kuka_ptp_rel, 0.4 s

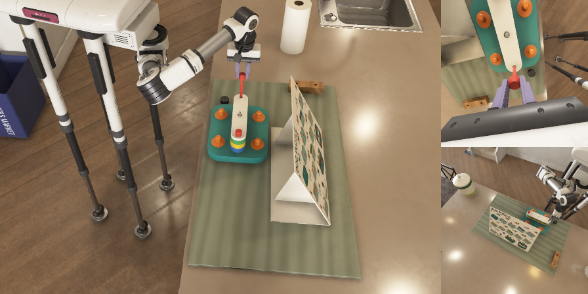R joints 67 110 -61 115 -59 106 -47, 607 -23 228, 0 0 -100, -97 -25 0, 23. Torso joints 636. Base. Camera 907 -1192 1226, -20 62 -76, 95 32 1

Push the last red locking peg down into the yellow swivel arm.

PTP_REL {A1 0.16, A2 -0.76, A3 -0.76, A4 1.06, A5 -0.82, A6 -0.71, A7 0.25}
GRIP(18.0)
